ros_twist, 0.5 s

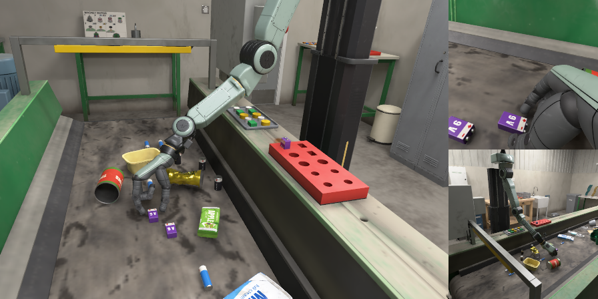R 614 224 25, 0 50 -87, 100 1 0, 23, tips 19 27 149, 20 85 150, 8 52 89, -13 49 80. Base. Camera 681 1051 590, -30 -86 -41, -95 30 5

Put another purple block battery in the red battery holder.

twist: {linear: {x: -0.001, y: -0.002, z: -0.008}, angular: {x: 0.00, y: 0.00, z: 0.00}}
gripper: {position: 0.022}
thumb: {thumb_x: 0.000, thumb_y: 0.000, thumb_z: 0.000}
index: {index_x: 0.000, index_y: 0.000, index_z: 0.000}
middle: {middle_x: 0.000, middle_y: 0.000, middle_z: 0.000}
ring: {ring_x: 0.000, ring_y: 0.000, ring_z: 0.000}
cmd_vel: {linear: {x: 0.000, y: 0.000}, angular: {z: 0.000}}
